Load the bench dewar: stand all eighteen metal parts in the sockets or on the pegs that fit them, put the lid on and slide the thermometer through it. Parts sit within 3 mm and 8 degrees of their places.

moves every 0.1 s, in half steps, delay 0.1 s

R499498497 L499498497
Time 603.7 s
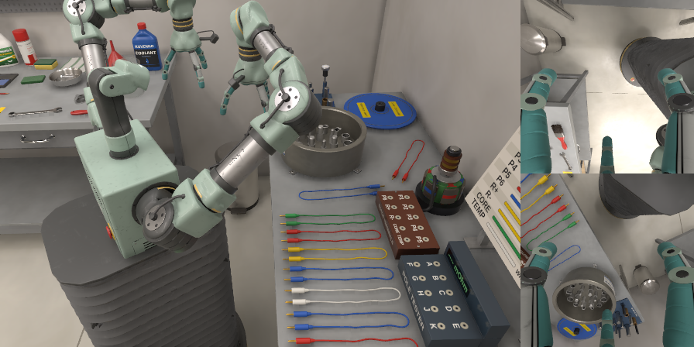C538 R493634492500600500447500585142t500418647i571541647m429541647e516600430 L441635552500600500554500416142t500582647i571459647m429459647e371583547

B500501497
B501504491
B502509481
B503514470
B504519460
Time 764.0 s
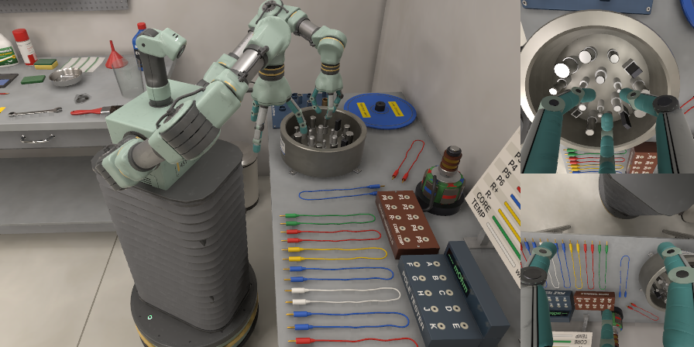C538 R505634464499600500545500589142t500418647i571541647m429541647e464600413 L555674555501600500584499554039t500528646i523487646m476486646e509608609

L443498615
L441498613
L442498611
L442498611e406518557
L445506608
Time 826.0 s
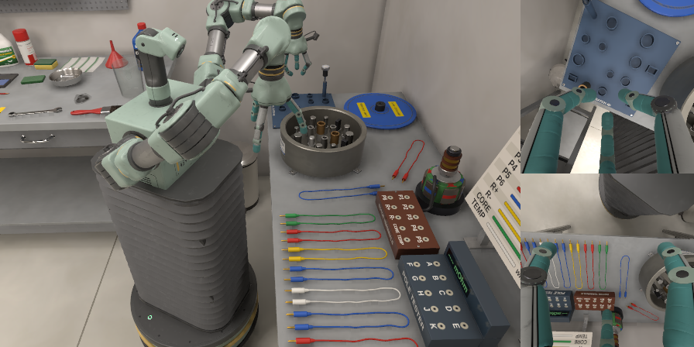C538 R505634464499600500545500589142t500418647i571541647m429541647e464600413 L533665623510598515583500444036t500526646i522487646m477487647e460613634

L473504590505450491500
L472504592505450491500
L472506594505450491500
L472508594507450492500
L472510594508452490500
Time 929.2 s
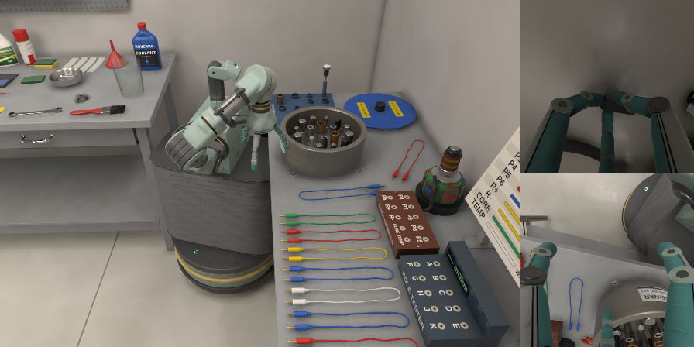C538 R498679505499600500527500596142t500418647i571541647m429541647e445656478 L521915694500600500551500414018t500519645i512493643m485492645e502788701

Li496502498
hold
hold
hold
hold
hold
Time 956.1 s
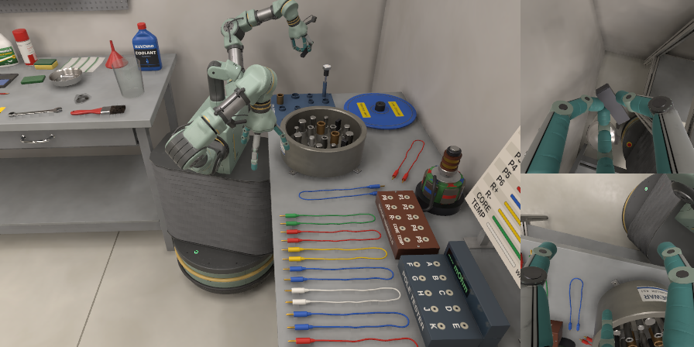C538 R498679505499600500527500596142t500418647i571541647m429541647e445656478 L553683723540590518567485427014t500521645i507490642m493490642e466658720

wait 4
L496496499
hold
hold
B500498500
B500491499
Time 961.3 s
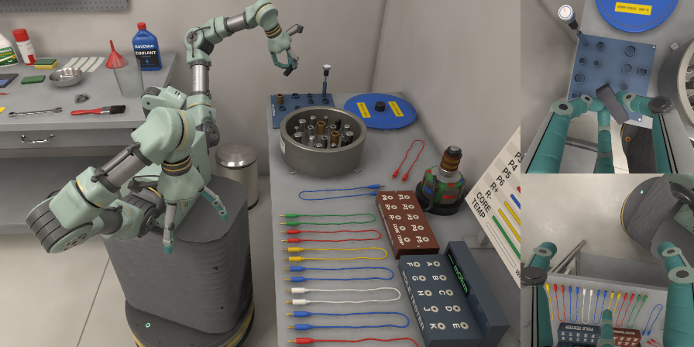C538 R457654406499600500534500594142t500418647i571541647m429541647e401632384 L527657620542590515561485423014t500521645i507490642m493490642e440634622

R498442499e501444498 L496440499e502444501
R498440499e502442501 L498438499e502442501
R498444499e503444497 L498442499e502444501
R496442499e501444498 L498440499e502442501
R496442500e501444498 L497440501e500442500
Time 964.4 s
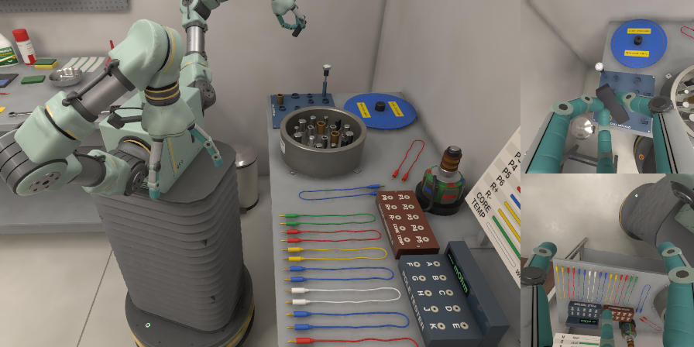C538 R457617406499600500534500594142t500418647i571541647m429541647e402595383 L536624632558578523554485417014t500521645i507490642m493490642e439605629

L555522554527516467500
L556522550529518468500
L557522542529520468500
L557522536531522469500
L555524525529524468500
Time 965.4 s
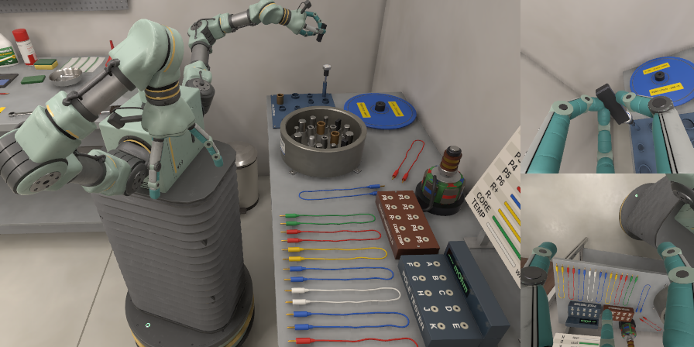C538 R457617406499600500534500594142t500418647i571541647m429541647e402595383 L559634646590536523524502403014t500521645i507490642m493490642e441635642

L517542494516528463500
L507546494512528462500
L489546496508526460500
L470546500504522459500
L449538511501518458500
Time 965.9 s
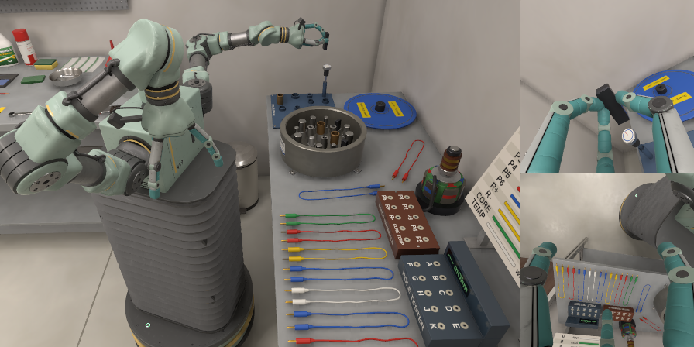C538 R457617406499600500534500594142t500418647i571541647m429541647e402595383 L562643645599510508507508401014t500521645i507490642m493490642e436650644

L435530521496514460500
L425524525495510468500
L420524526494508481500
L422530520495508496500
L426538515497508509500
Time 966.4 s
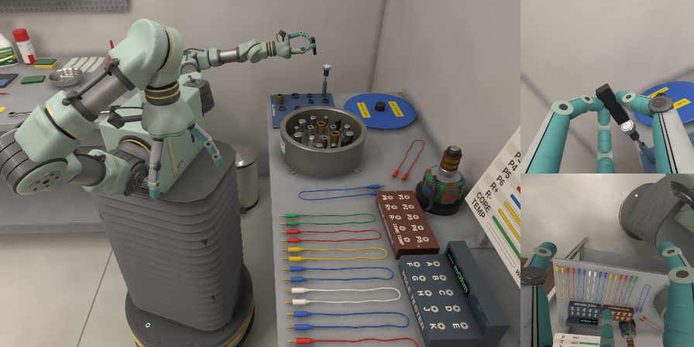C538 R457617406499600500534500594142t500418647i571541647m429541647e402595383 L549649649599488499500505400014t500521645i507490642m493490642e423664642

L430544510495510519500
L433550509496510522500
L435554508496510522500
L437556509498508518500
L441558510499506515500
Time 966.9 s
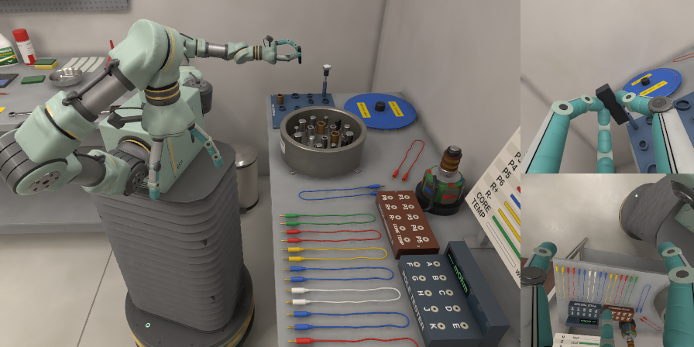C538 R457617406499600500534500594142t500418647i571541647m429541647e402595383 L537658651600498494494502400014t500521645i507490642m493490642e411645638

L443560509498504512500
L446562508498504510500
L449562507499504508500
L453560506499504508500
L459556506e484518496
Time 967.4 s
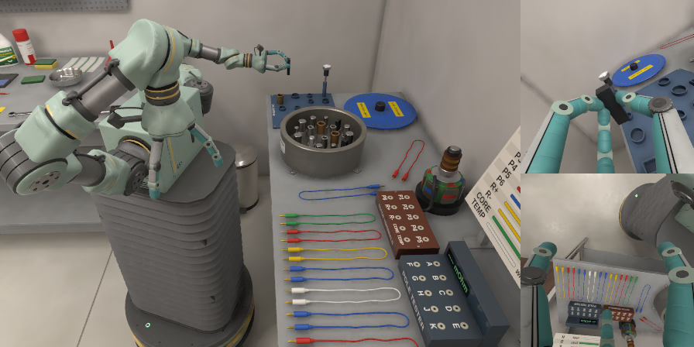C538 R457617406499600500534500594142t500418647i571541647m429541647e402595383 L525673653599507490490500400014t500521645i507490642m493490642e407640635

L469552503
L476548502
L481540499
L485532499
L490524498
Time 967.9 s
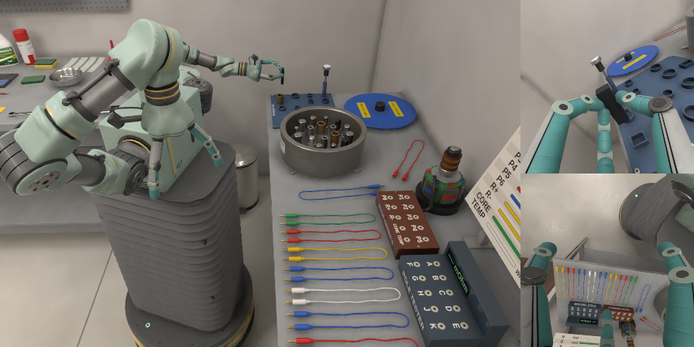C538 R457617406499600500534500594142t500418647i571541647m429541647e402595383 L520683654599509489489499401014t500521645i507490642m493490642e404645635

L492516497
L494508498
L496502499
hold
hold
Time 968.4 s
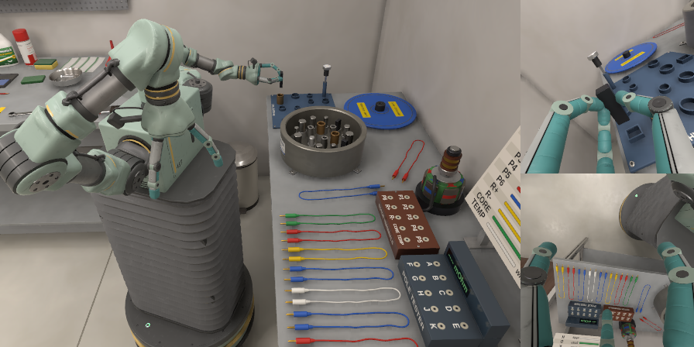C538 R457617406499600500534500594142t500418647i571541647m429541647e402595383 L519686653599509489489499401014t500521645i507490642m493490642e404647635

hold
L499498497
L501502498
L501508496
L501514496
L501518496
L501522498
L501524498
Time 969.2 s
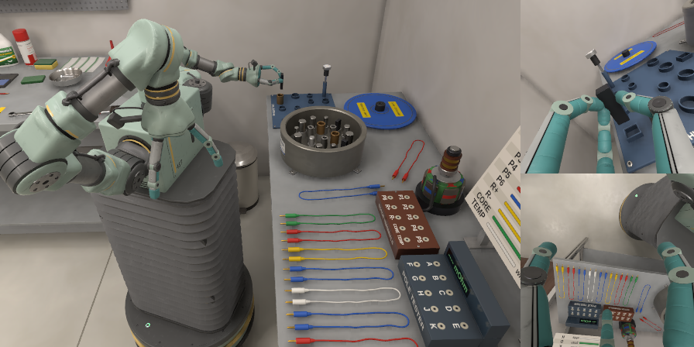C538 R457617406499600500534500594142t500418647i571541647m429541647e402595383 L519689653599509489489499401014t500521645i507490642m493490642e404649635

L501526498
L499524497
L499522497
L498516499
L498512499
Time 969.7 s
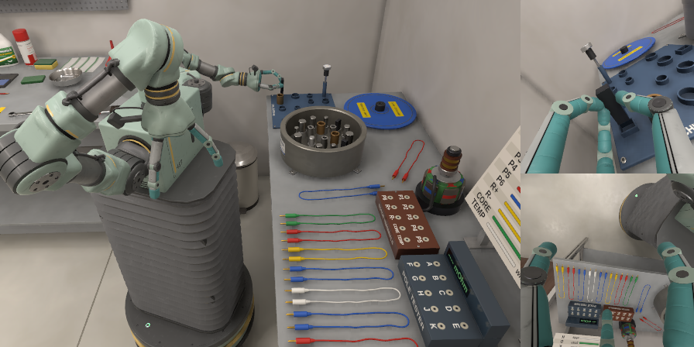C538 R457617406499600500534500594142t500418647i571541647m429541647e402595383 L520694653599509489489499401014t500521645i507490642m493490642e405653636

L497508501
L498504499
hold
hold
hold
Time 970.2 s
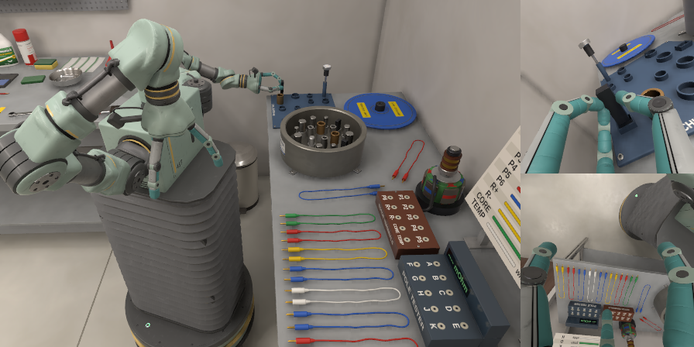C538 R457617406499600500534500594142t500418647i571541647m429541647e402595383 L520696653599509489489499401014t500521645i507490642m493490642e406654636

hold
L496498499
L494498498
hold
L494500498
L496502499
L496504499
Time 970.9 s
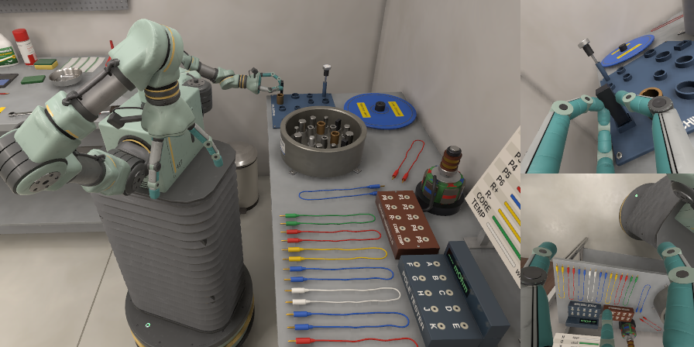C538 R457617406499600500534500594142t500418647i571541647m429541647e402595383 L519697653599509489489499401014t500521645i507490642m493490642e405655636

L496506499
L496506499
L498504499
L498502499
hold
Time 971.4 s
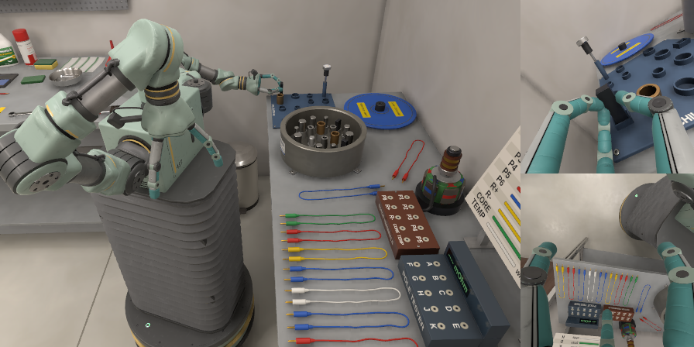C538 R457617406499600500534500594142t500418647i571541647m429541647e402595383 L519698653599509489489499401014t500521645i507490642m493490642e405656636

hold
hold
Lt500488496i496506497m504506497
Lt500492497i500503499m500504499
Lt500499500i509499503m492499503
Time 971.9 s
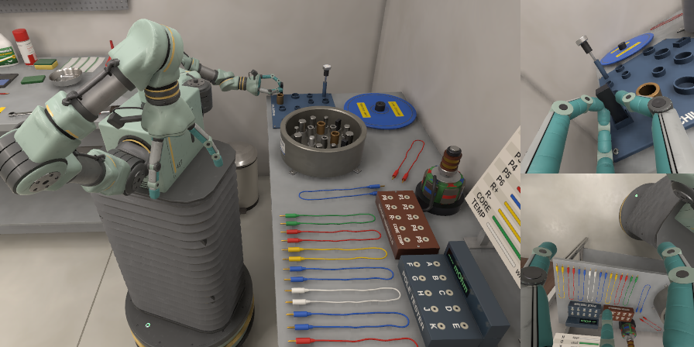C538 R457617406499600500534500594142t500418647i571541647m429541647e402595383 L519699653599509489489499401014t500521646i506490642m493490642e405656636

Lt500504501i514495505m486496505
Lt500505501i515495505m485495505
Lt500504501i512498503m487497503
Lt500502500i505501501m490499501
hold
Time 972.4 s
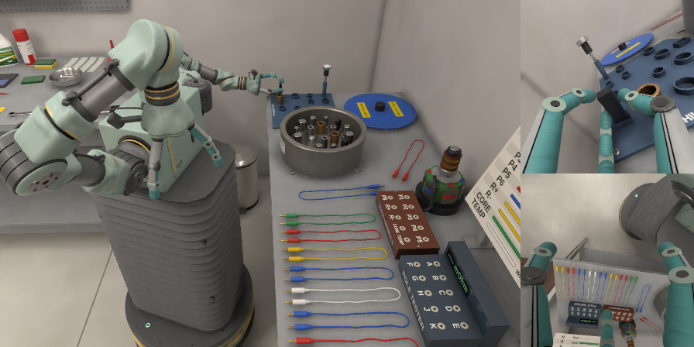C538 R457617406499600500534500594142t500418647i571541647m429541647e402595383 L519698653599509489489500401037t500526647i523486647m478485647e405656636

Lt500503500i502499500m492500500
L498498499t500504500i503498500m492500500
L498496499m492500500
L498494499
L497492501
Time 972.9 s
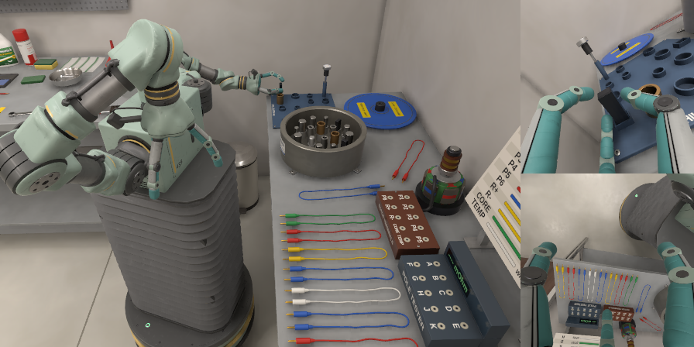C538 R457617406499600500534500594142t500418647i571541647m429541647e402595383 L519698653599510489489500401045t500530647i526485647m473484647e406655636

L497494501
hold
Lm499501500
Lm500501500
Lm501501500
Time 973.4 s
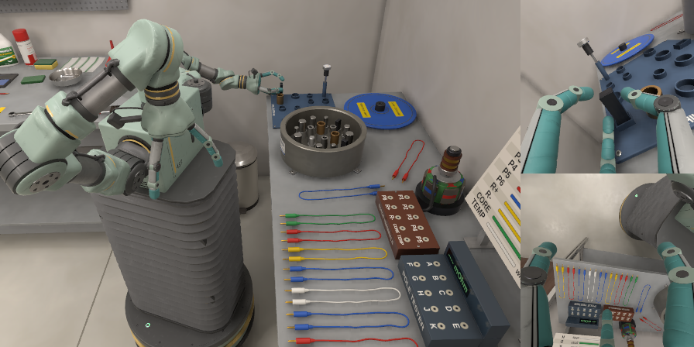C538 R457617406499600500534500594142t500418647i571541647m429541647e402595383 L519697653599509489489499401048t500530647i526485647m469484647e406655636

Lm502501500
Lm503501500
L498494499m503501499
L496486499
L496476500m502500500
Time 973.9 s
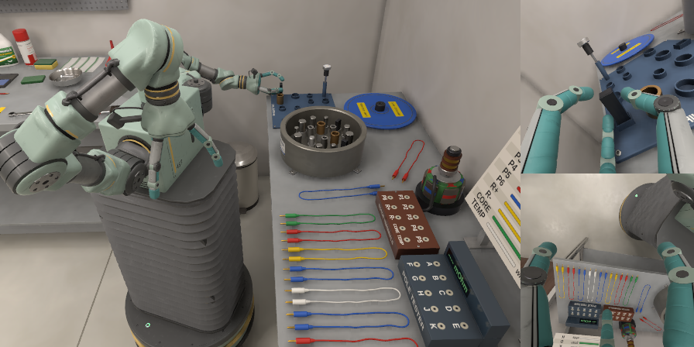C538 R457617406499600500534500594142t500418647i571541647m429541647e402595383 L519697653599509489489499401046t500530647i526485647m472485647e405655636

L494466500
L493452502
L493440502
L499430508499496502500e488452491
L508426518498488506500
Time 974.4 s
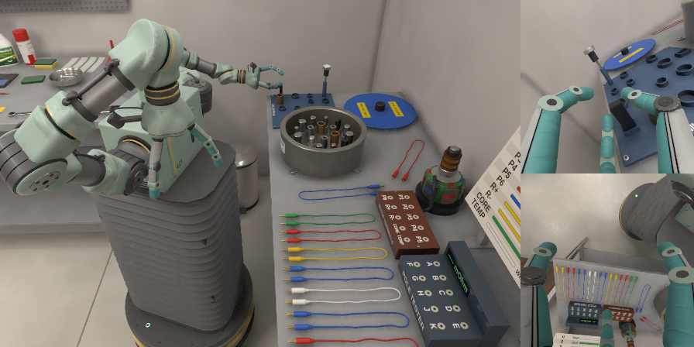C538 R457617406499600500534500594142t500418647i571541647m429541647e402595383 L518690653599510489489499401044t500530647i526485647m474486647e404650635

L520430533497478509500
L528442546495470513500
L532452552492464516500
L529458555491462518500
L522460551489460519500t500494500i495503500m505502500
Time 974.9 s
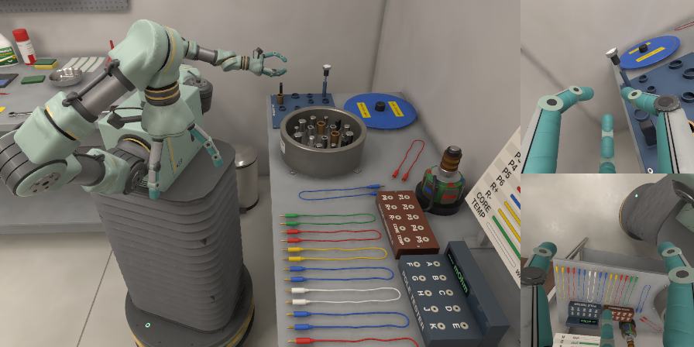C538 R457617406499600500534500594142t500418647i571541647m429541647e402594382 L523678661598517506506496400044t500530647i526485647m474486647e404641634

L511460547488460521500
L502460541486460520500t500494500i495503500m505502500
L492462538483460522500t500498499i497502499m502501499
L486460533484460520500t500494498i492505497m507505497
L481460529482460519500t500497499i496502498m503502499e510466497
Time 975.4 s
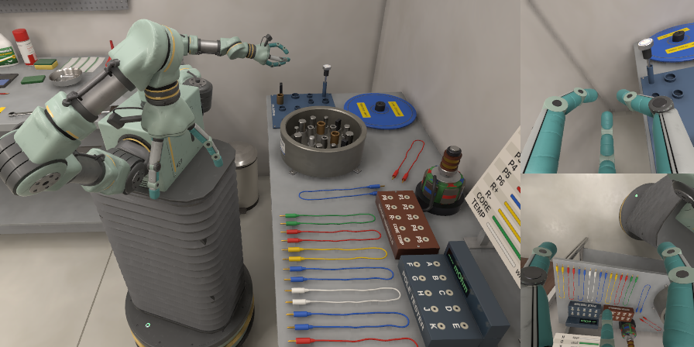C538 R457617406499600500534500594142t500418647i571541647m429541647e402594382 L524671671590533529534490406031t500523646i520488647m480488646e405642635

L479462518482464521500t500494498i492504497m507505497
L478472501478470524500t500502501i502498501m497498501
L484480486476476530500m497498502
L490492475474480531500
L495498473473482533500i502499501
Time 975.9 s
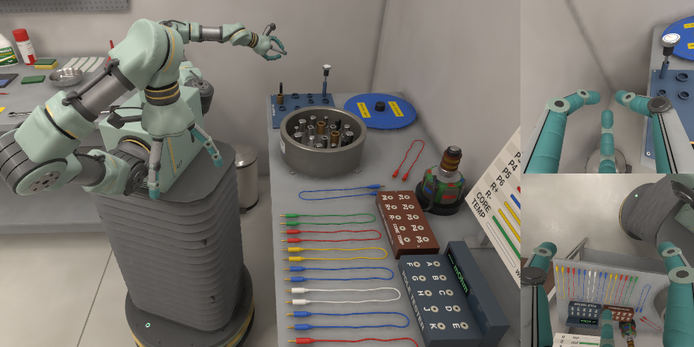C538 R457617406499600500534500594142t500418647i571541647m429541647e402595383 L521666673575552541555485418027t500521646i518490646m481489646e407631633

L500504472472484535500
L500506472472486535500
L501510473472486535500
L501512473470486534500
L503512474470486534500e568464501
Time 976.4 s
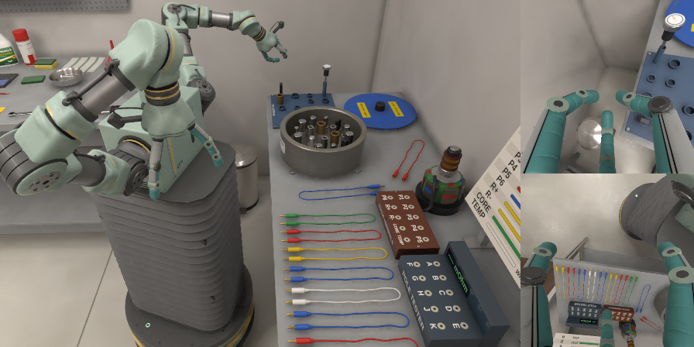C538 R457617406499600500534500594142t500418647i571541647m429541647e402595383 L520668668558572537566484427028t500522646i519489646m481489647e418615631

L504514472470486534500
L504516472470486534500
L502518471472486535500
L502520471472486535500
L502520471472486535500
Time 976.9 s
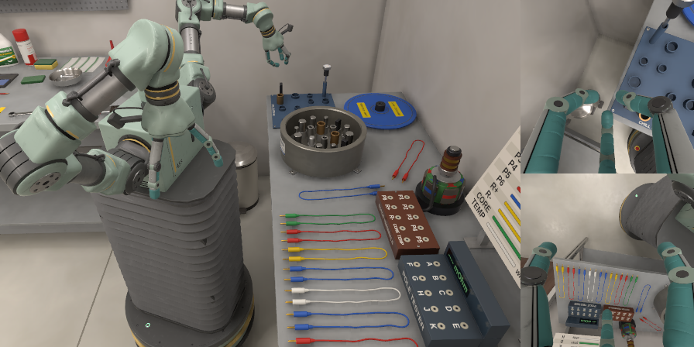C538 R457617406499600500534500594142t500418647i571541647m429541647e402594382 L521672662533591524578488438029t500522646i519489646m481489647e432608631

L501522473470486534500
L501526475471486532500
L501530475474486531500
L500532477478488526500
L499530480483490522500
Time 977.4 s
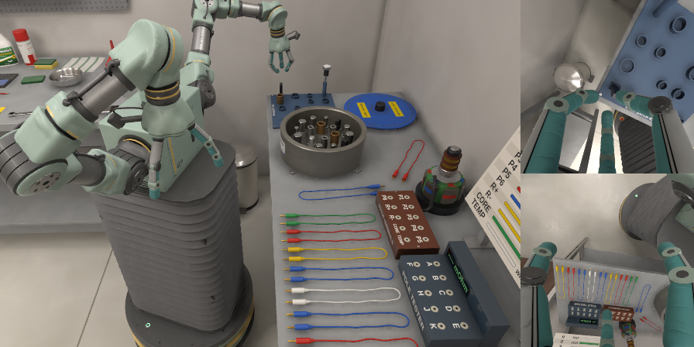C538 R457617406499600500534500594142t500418647i571541647m429541647e402595382 L521678656510599507585495448029t500522646i519489646m481489647e447607631

L499524487488494515500
L499518491492496510500
L498510495493498506500
hold
hold
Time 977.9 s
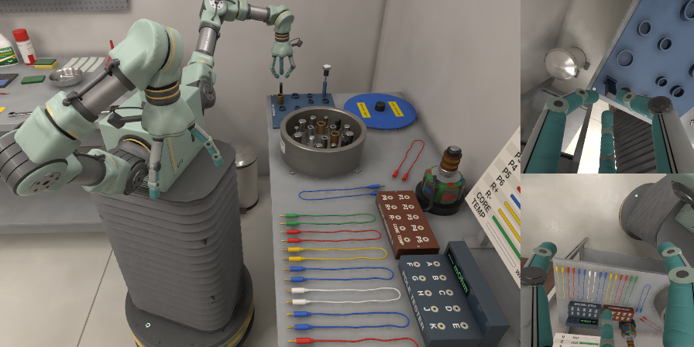C538 R457617406499600500534500594142t500418647i571541647m429541647e402594382 L521683654501600500587500451029t500522646i519489646m481489647e455609632

L498498499
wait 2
L496502499503502499500
L494508498
L494516500503504499500
L494524500503504499500
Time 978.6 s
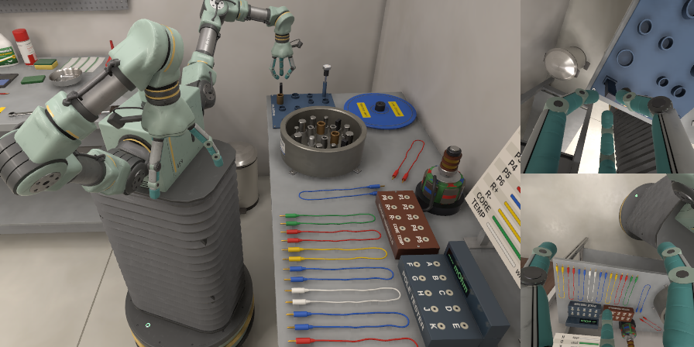C538 R457617406499600500534500594142t500418647i571541647m429541647e402595382 L521684653500600500587500451029t500522646i519489646m481489647e455610632

L496532500
L496536499
L496536499
L496534499
L498528499
